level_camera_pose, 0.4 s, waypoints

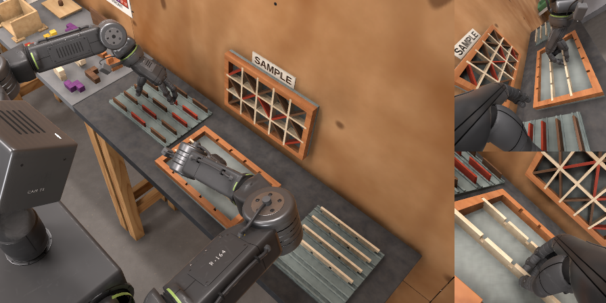R -44 970 697, -9 100 0, 67 6 74, 1, tips 13 34 104, 18 48 104, 4 48 102, -9 33 55, -17 33 50. L -192 852 886, 0 100 0, -97 0 26, 81, tips 13 11 103, 20 -89 104, 6 -90 105, -8 -33 56, -18 -33 50. Base. Camera 995, 0 78 63, 100 0 0
R489743424491600500567506574001t500500500i500500500m500500500r500500500l500500500 L452713472500600500403500526081t500500500i500500500m500500500r500500500l500500500 B500500500

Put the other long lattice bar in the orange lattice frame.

R489742424490599499567508574004t500498500i500501500m500501500 L452713472500600499404500527081
